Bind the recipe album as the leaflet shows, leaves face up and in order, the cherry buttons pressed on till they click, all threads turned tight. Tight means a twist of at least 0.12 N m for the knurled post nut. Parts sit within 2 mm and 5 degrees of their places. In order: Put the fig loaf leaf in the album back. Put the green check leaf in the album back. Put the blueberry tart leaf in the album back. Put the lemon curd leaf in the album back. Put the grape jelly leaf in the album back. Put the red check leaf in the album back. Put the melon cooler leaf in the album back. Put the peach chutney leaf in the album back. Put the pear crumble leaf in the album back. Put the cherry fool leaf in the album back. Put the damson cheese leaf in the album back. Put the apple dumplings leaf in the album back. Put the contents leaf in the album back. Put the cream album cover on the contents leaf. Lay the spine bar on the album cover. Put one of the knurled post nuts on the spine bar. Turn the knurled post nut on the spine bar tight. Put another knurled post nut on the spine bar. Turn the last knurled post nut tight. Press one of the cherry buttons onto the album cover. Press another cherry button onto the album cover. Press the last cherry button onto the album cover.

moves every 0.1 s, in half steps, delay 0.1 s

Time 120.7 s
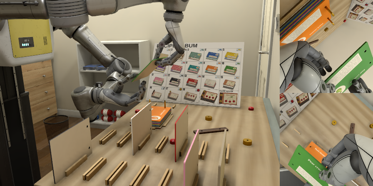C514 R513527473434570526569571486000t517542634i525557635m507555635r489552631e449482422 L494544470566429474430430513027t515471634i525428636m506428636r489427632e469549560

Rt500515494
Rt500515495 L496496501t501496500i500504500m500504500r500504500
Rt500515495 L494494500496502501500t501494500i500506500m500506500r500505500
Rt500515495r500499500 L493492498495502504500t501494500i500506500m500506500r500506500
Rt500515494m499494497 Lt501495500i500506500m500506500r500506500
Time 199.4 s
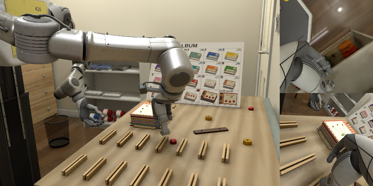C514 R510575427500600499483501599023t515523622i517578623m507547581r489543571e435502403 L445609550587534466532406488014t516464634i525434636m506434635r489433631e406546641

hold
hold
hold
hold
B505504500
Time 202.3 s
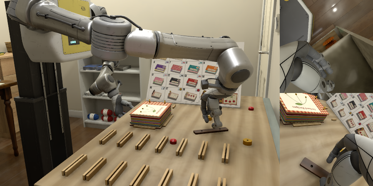C514 R553578443500600499483501599021t515525622i517576623m507547580r489543571e477504419 L488609564587534466532406488014t516464634i525434636m506434635r489433631e449546656

R498516499
R496510501m500500501
R496504501
hold
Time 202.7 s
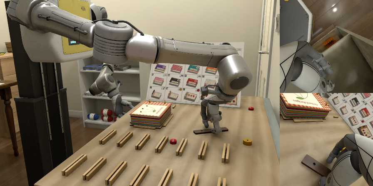C514 R553582443500600499483501599021t515525622i517576623m507547580r489543571e478506420 L488609564587534466532406488014t516464634i525434636m506434635r489433631e449546656

hold
R498498499
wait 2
Rt500502500i500499500
Rt501505500i501495500
hold
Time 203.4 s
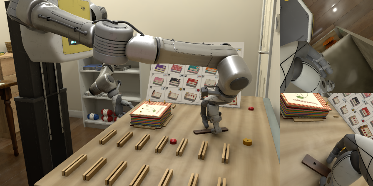C514 R553583443500600499483501599020t515525622i517576623m507547581r489543571e478507421 L488609564587534466532406488014t516464634i525434636m506434635r489433631e449546656

Rt501505500i501495500
Rt501505500i500496500
Rt501505500i500496500
Rt501505500i500496500
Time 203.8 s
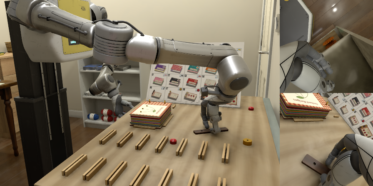C514 R553583443500600499483501599011t517531622i518571623m507547581r489543571e478507421 L488609564587534466532406488014t516464634i525434636m506434635r489433631e449546656

Rt501505500i501495500
Rt500499500i500495500
Rt500502499i500498499m500500499
R496502501t500505498i500496498m500500497r500500498
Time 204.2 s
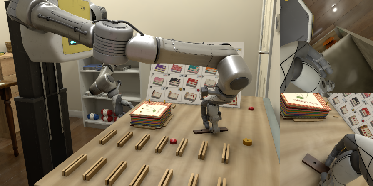C514 R553583443500600499483501599006t517535623i518567624m507547580r489543571e478507421 L488609564587534466532406488014t516464634i525434636m506434635r489433631e449546656

Rt501507498m500500496r500500497
R496504501r500500497
Rt501508498i501496498m500500497r500500497
R496504501t501508498i501495498m500500497r500500497
Rt501509498m500500497r500500497
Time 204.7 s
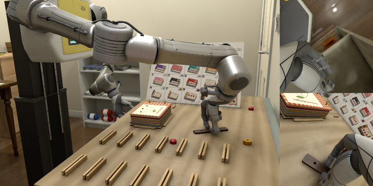C514 R553583443501600499484501599006t517534622i518566623m507547576r489544567e478507421 L488609564587534466532406488014t516464634i525434636m506434635r489433631e449546656

Rt501509498i501494498m500500497r500501497
hold
Rt501509498m500500497r500501497
hold
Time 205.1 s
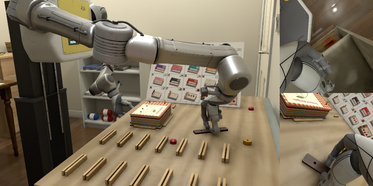C514 R553583443501600499484502599006t517535622i519567623m507547572r489544564e478507421 L488609564587534466532406488014t516464634i525434636m506434635r489433631e449546656

Rt501509498m500501497r500501498
R497492503
R485462515
R470428532502504499500t501509497m500501499r500501499
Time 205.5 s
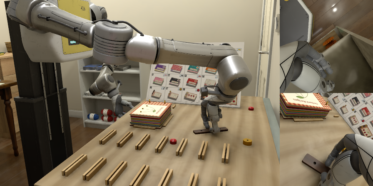C514 R553582444500600499484501599006t517535622i519567623m507548569r489545561e478507421 L488609564587534466532406488014t516464634i525434636m506434635r489433631e449546656

R450414552502506499500
R438420566502510501500e454466436
R429432577503514503500e457470446
R426444584504520507500e460476455
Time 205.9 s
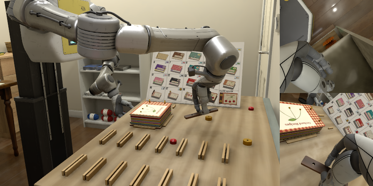C514 R545568453501600498488502599006t517536622i519567624m507549568r489546560e469501407 L488609564587534466532406488014t516464634i525434636m506434635r489433631e449546656

R424460589505526511500e465482464
R422474589506532513500e471484471
R420486592504536515500e475494478
R420490592504538515500e481498485
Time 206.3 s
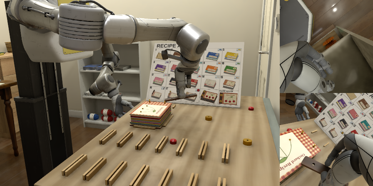C514 R530559470495600500505500600005t517536622i519567624m507549568r489546560e462495399 L488609564587534466532406488014t516464634i525434636m506434635r489433631e449546656

R418492592504540515500
R423492587504538513500
R448496557505524509500
R478498523
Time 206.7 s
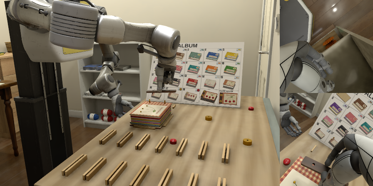C514 R514558489485599504532501595006t517536622i519567624m507549568r489546560e459495397 L488609564587534466532406488014t516464634i525434636m506434635r489433631e449546656

hold
hold
R498498501
R498500501
